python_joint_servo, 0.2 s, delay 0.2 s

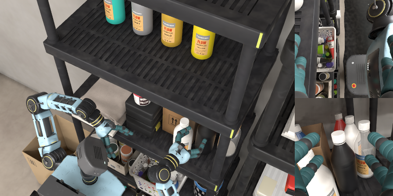R joints 43 108 34 124 -94 81 -36, 334 -352 1276, 98 -19 -3, -19 -97 -14, 63, tips 19 -40 131, 19 40 131, -19 40 131, -19 -40 131. L joints 146 37 -79 109 -28 64 -94, 218 -57 1141, 0 -71 -70, -100 3 -3, 112, tips 19 66 131, 19 -66 131, -19 -66 131, -19 66 131. Torso joints 481. Camera -454 -626 2593, 52 33 -79, 51 -86 -2
right.servo_j([0.757, 1.878, 0.589, 2.157, -1.641, 1.407, -0.621])
right.gripper.move(0.063)
right.move_thumb(0.019, -0.040, 0.131)
right.move_index(0.019, 0.040, 0.131)
right.move_middle(-0.019, 0.040, 0.131)
right.move_ring(-0.019, -0.040, 0.131)
left.servo_j([2.554, 0.646, -1.387, 1.911, -0.489, 1.121, -1.637])
left.gripper.move(0.112)
left.move_thumb(0.019, 0.066, 0.131)
left.move_index(0.019, -0.066, 0.131)
left.move_middle(-0.019, -0.066, 0.131)
left.move_ring(-0.019, 0.066, 0.131)
torso.move(0.481)

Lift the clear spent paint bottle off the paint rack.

right.servo_j([0.508, 2.028, 0.501, 2.066, -1.887, 1.184, -0.333])
right.gripper.move(0.064)
